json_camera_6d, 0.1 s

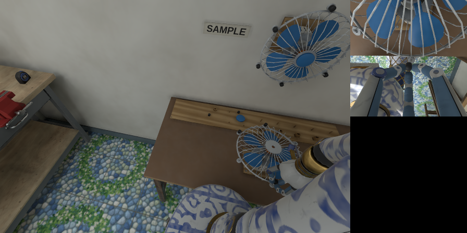R 374 247 590, -6 63 77, 72 57 -41, 10, tips 0 -15 146, 13 8 146, -8 5 144. Base. Camera 1548, 0 -63 -78
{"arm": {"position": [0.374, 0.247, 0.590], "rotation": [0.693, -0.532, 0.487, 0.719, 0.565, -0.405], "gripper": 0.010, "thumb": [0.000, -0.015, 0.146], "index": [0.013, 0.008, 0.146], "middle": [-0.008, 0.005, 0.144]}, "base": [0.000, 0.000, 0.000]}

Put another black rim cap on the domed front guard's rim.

{"arm": {"position": [0.378, 0.254, 0.596], "rotation": [0.692, -0.534, 0.486, 0.720, 0.559, -0.412], "gripper": 0.000, "thumb": [0.000, -0.010, 0.144], "index": [0.009, 0.002, 0.143], "middle": [-0.008, 0.005, 0.143]}, "base": [0.000, 0.000, 0.000]}
